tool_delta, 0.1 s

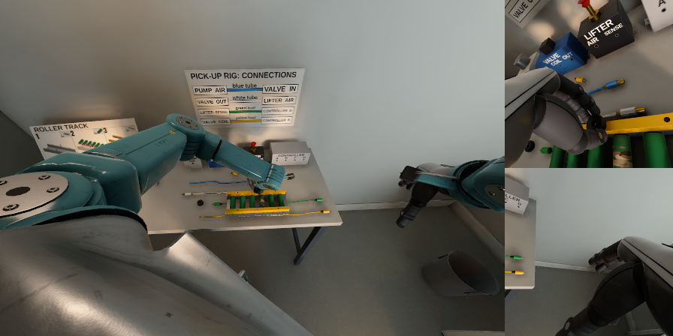R 336 322 200, 0 100 0, 57 0 82, 96, tips 15 -12 123, 21 106 124, 4 106 125. L 19 597 431, 1 100 0, 55 0 -83, 20, tips 16 -29 124, 24 -63 125, 6 -63 125. Base. Head 35 47. Camera 669, 0 73 68, 100 0 0

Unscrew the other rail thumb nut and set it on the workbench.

R500500500 L499499500501499477485t500483495i499508498m500507497 B500500500
